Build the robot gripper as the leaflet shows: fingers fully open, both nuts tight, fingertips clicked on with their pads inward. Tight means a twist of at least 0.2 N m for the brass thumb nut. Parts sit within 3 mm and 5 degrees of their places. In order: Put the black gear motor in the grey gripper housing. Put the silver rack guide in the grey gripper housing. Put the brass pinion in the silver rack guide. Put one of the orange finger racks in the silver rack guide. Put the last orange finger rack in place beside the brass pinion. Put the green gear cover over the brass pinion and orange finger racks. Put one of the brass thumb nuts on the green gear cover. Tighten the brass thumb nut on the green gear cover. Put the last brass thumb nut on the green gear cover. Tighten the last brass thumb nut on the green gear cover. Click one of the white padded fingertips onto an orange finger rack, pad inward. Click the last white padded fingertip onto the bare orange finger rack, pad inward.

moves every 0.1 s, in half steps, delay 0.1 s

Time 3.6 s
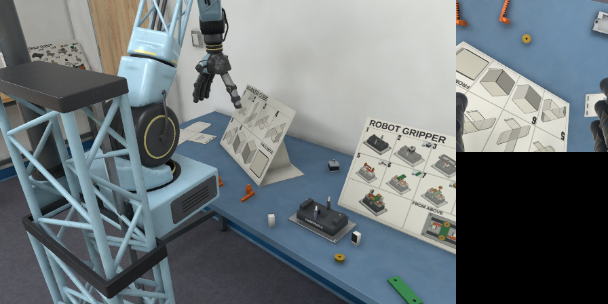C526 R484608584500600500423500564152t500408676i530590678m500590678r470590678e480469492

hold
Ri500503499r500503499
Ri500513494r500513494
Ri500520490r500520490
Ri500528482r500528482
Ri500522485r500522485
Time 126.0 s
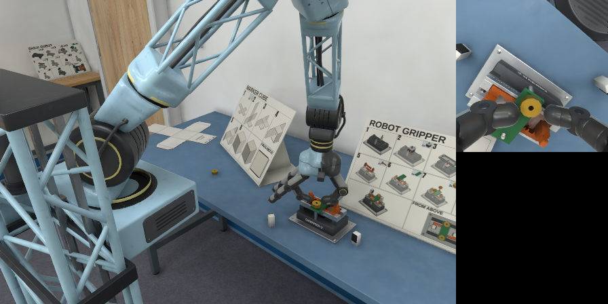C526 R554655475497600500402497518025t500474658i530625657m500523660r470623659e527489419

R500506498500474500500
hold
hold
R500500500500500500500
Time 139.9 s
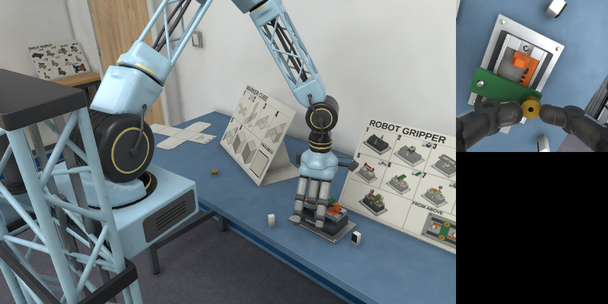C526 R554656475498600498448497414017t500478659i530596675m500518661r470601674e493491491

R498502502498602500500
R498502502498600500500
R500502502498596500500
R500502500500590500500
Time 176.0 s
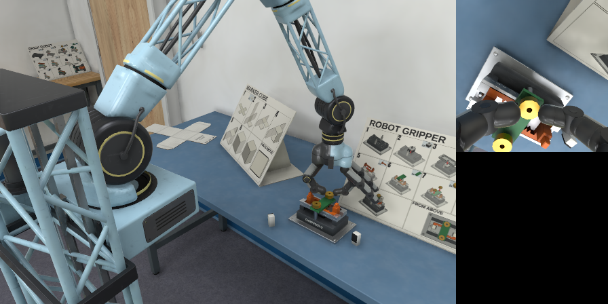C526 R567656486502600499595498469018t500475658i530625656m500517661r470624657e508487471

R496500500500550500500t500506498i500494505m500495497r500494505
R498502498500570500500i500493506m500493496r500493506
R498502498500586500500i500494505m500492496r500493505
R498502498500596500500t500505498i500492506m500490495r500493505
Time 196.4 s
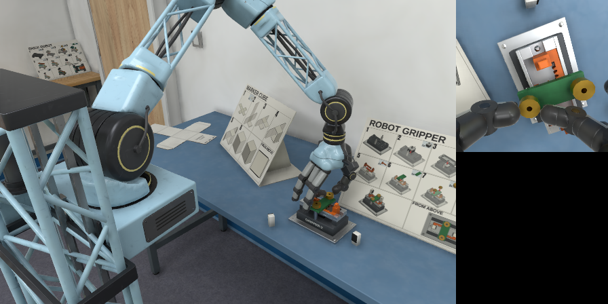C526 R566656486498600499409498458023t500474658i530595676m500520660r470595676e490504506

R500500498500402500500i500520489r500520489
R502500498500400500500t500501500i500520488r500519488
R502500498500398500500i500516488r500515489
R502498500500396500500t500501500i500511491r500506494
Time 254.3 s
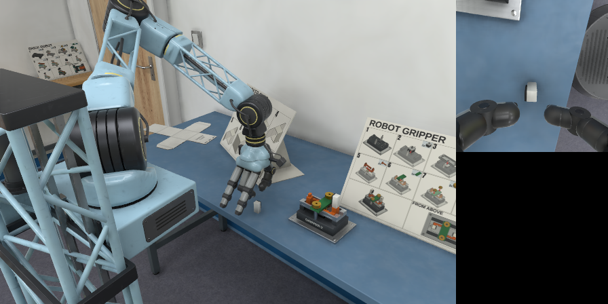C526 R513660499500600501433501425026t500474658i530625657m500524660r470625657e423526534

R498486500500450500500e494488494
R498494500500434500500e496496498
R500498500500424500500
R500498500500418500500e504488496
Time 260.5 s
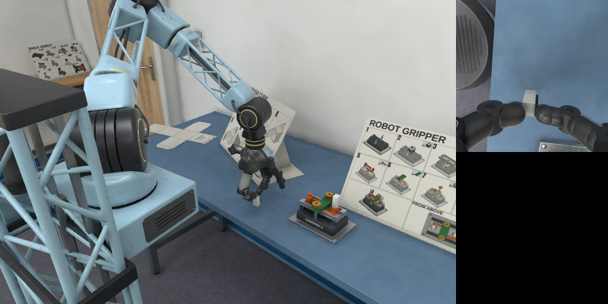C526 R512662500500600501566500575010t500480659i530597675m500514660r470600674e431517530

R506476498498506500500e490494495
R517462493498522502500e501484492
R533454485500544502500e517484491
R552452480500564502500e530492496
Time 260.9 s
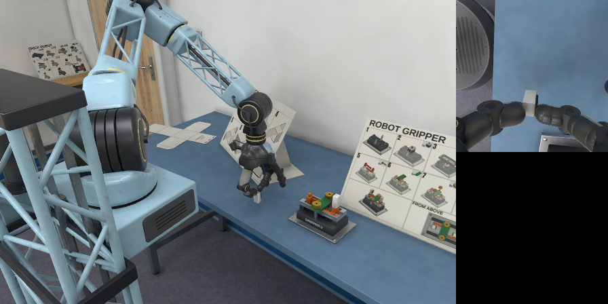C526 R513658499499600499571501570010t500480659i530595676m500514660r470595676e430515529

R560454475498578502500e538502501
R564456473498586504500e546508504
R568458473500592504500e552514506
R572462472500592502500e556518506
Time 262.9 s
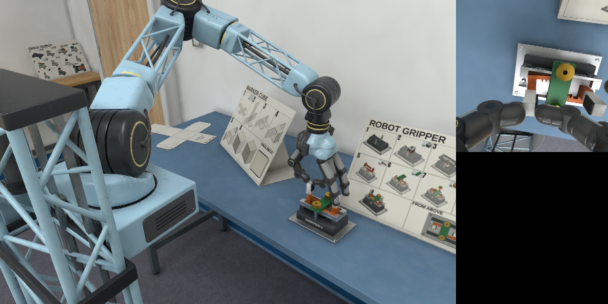C526 R553646486496600505574507433010t500480659i530595676m500514660r470595676e463526531

R500504500
R498506500
hold
R500504500
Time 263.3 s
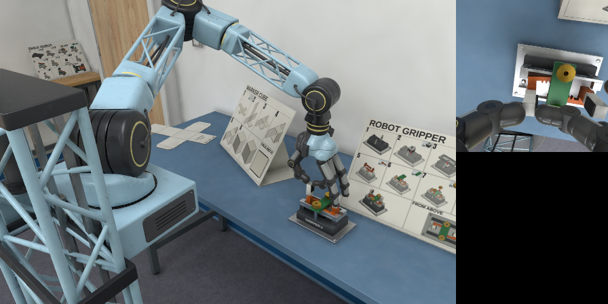C526 R553647487496600505574507433010t500480659i530595676m500514660r470595676e464526531

R500504500
R500504500
hold
hold
R500504500500498502500
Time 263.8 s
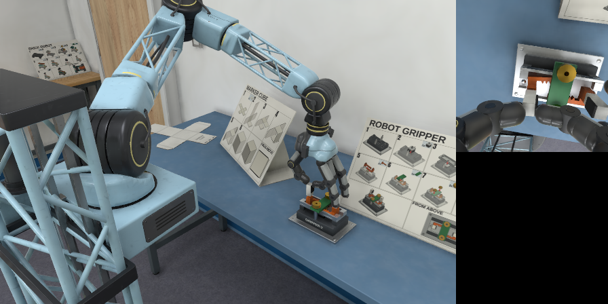C526 R553647487496600505574507433010t500480659i530595676m500514660r470595676e464526531

R500506500
R502508502502504502500
R502506506502512500500
R503506508500516500500e500512504
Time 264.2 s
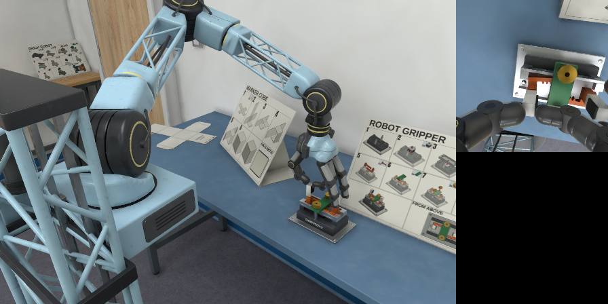C526 R553648487495600506573508432010t500480659i530595676m500514660r470595676e465526531

R505508508500516500500e500516506
R504510506t500512493m500484492
R502512504
R502516504
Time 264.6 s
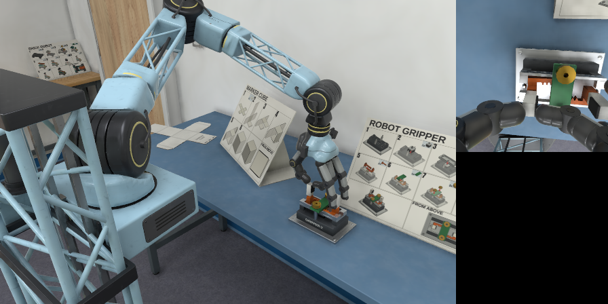C526 R553648488495600506567508426010t500480659i530595676m500514660r470595676e465528531

R502516502
R502512502
hold
R502508504
R502504504
R502502502
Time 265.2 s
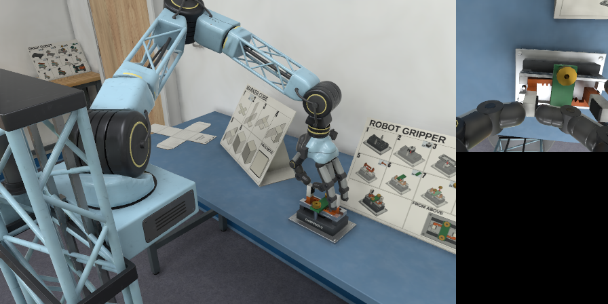C526 R553649488495600506567508426010t500480659i530595676m500514660r470595676e465528531

R502498500
R500498502
R500496502t500511493m500484490
hold
hold
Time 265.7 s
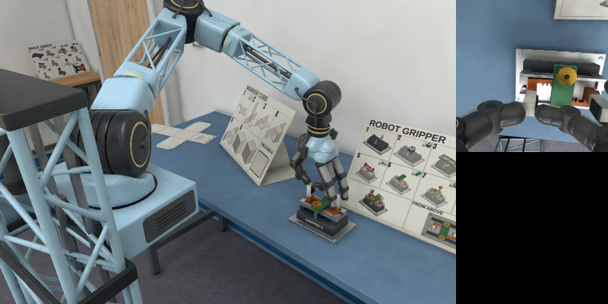C526 R553649488495600506567508426010t500481659i530595676m500514660r470595676e465528531

hold
R500498502
R502500502
R502500502
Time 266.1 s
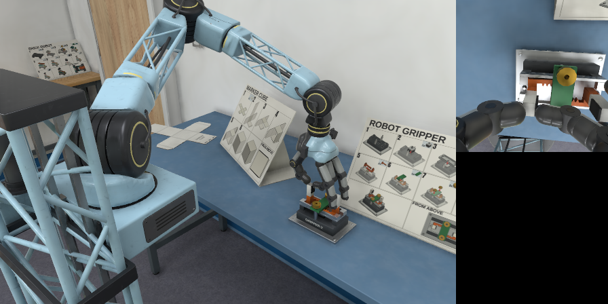C526 R553649488495600506567508426010t500481659i530595676m500514660r470595676e465528531

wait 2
Rt500506497m500491496
R500502502t500499500m500499500
Rm500501500
Rt500499500
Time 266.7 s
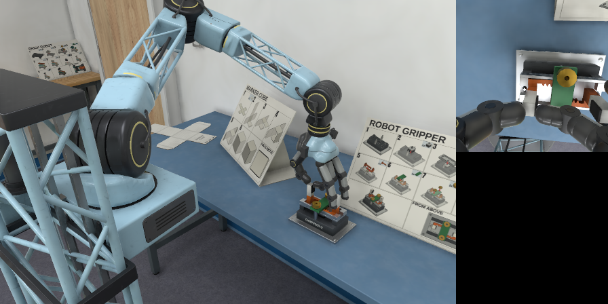C526 R554649489495600506567508426010t500480659i530595676m500514660r470595676e465528531

R500498500t500498500m500502500
R500492498m500502500
R502484498t500495500i500504498m500506500r500504498e498498500
R502480500t500493499i500515492m500509500r500516491
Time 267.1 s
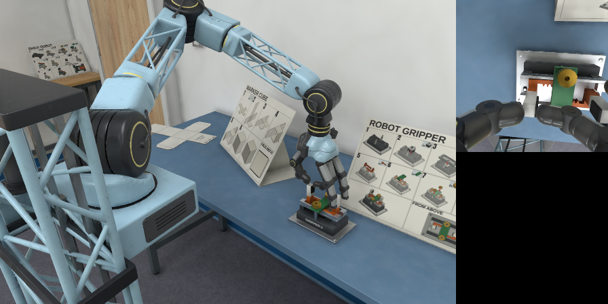C526 R554648489495600506567508426013t500479659i530595676m500515660r470595676e465527531

R500470500t500493499i500520489m500509500r500519489
R498458500t500496499i500520488r500519488
R500444498i500516488r500515489e483470491
R502438498i500511491r500511491e483472491
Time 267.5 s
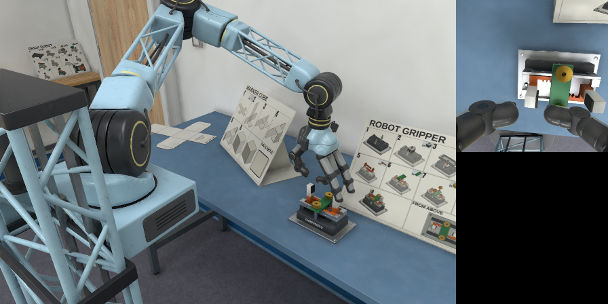C526 R554642489495600506567508426028t500473658i530613666m500524660r470612667e463524530

R502442498i500507494r500508494
R500452498
R500472500
Ri500501499
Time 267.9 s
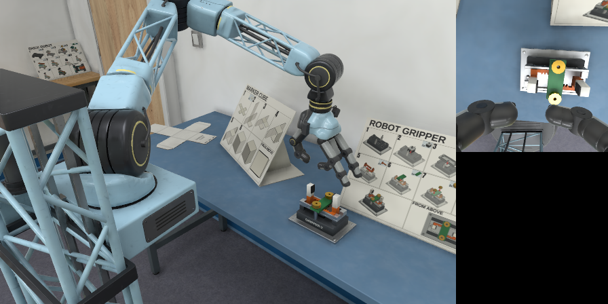C526 R554630488496600507567508426030t500472658i530624658m500525660r470624657e459518528

R500500500
hold
hold
hold
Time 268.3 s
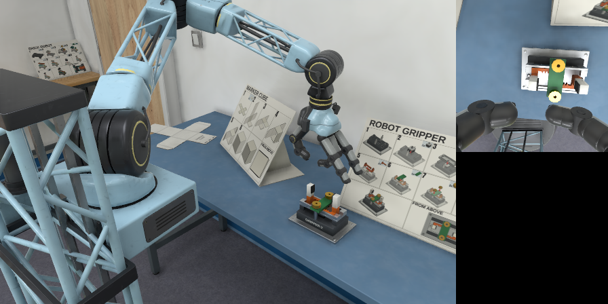C526 R554629488495600506567508426030t500472658i530624657m500525660r470624657e459517528

hold
hold
hold
hold
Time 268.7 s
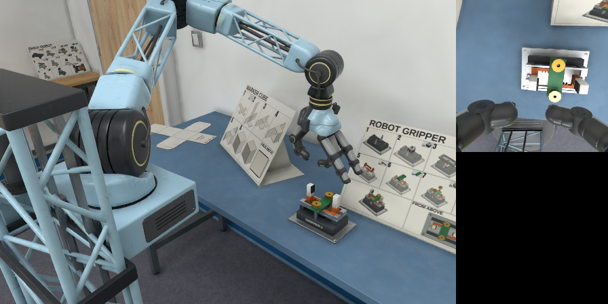C526 R554629488495600506567508426030t500472658i530624657m500525660r470624657e459517528

hold
hold
hold
hold
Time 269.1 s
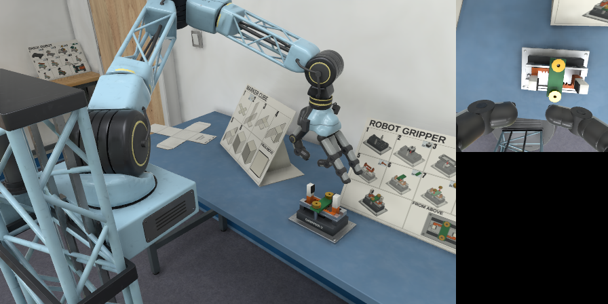C526 R554629488495600506567508426030t500472658i530624657m500525660r470624657e459517528

done
